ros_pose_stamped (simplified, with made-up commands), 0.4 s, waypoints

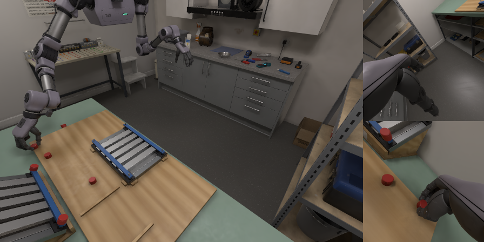R 329 -712 30, 0 0 -100, 26 -97 0, 18, tips 15 31 124, 22 63 125, 5 65 125, -11 40 62, -27 38 56. L 410 260 214, 0 0 -100, -100 0 0, 96, tips 15 12 123, 26 -105 124, 5 -106 125, -16 -106 122, -40 -102 103. Base. Camera 1247 -706 634, -52 61 -60, 75 66 2
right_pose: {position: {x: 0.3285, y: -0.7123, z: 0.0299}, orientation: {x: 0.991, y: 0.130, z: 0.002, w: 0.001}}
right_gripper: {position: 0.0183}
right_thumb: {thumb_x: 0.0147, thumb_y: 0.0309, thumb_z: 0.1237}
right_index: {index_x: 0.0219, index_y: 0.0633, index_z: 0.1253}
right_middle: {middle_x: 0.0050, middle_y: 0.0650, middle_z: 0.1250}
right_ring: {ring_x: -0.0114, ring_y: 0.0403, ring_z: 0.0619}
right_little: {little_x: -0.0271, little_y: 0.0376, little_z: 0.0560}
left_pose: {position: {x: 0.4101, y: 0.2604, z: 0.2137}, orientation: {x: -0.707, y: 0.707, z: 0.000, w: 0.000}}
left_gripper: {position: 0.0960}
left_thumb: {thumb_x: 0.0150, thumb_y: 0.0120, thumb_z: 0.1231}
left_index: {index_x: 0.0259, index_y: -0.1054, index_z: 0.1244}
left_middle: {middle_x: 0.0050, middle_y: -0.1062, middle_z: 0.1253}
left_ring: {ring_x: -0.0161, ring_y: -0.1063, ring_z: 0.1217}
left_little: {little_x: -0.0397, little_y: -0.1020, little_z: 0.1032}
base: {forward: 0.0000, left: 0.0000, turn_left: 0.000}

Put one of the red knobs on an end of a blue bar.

right_pose: {position: {x: 0.3360, y: -0.7057, z: 0.0899}, orientation: {x: 0.991, y: 0.131, z: 0.002, w: 0.002}}
right_gripper: {position: 0.0035}
right_thumb: {thumb_x: 0.0167, thumb_y: 0.0440, thumb_z: 0.1207}
right_index: {index_x: 0.0209, index_y: 0.0557, index_z: 0.1227}
right_middle: {middle_x: 0.0050, middle_y: 0.0585, middle_z: 0.1230}
right_ring: {ring_x: -0.0115, ring_y: 0.0408, ring_z: 0.0574}
right_little: {little_x: -0.0271, little_y: 0.0376, little_z: 0.0536}
left_pose: {position: {x: 0.4106, y: 0.2601, z: 0.2133}, orientation: {x: -0.707, y: 0.707, z: 0.000, w: 0.000}}
base: {forward: 0.0011, left: 0.0003, turn_left: -0.001}
